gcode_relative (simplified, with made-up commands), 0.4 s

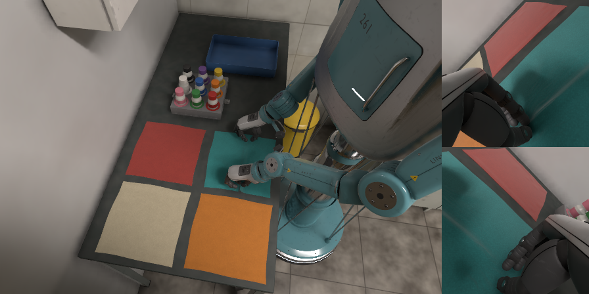R 290 -162 15, 1 0 -100, 93 -38 1, 13, tips 14 25 124, 21 47 123, 5 59 124. L 364 12 14, 1 -1 -100, -93 37 -2, 5, tips 15 -30 123, 21 -44 123, 4 -55 124. Base. Camera 506 400 885, -11 -53 -84, -98 21 0

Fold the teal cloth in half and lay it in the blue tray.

T1 G91 G1 X0.2 Y0.1 Z-0.5 A0.0 B0.0 C0.0 S0.0
T1 M100 (thumb) 3.0 21.9 -9.6
T1 M100 (index) -2.1 -15.4 -7.4
T1 M100 (middle) 0.0 -9.0 -3.7
T2 G91 G1 X0.2 Y0.5 Z0.5 A0.0 B0.0 C0.0 S0.0
T2 M100 (thumb) 2.5 -21.1 -9.7
T2 M100 (index) -2.3 13.1 -7.5
T2 M100 (middle) 0.0 8.6 -3.4
M100 (base) 0.3 -0.1 0.0
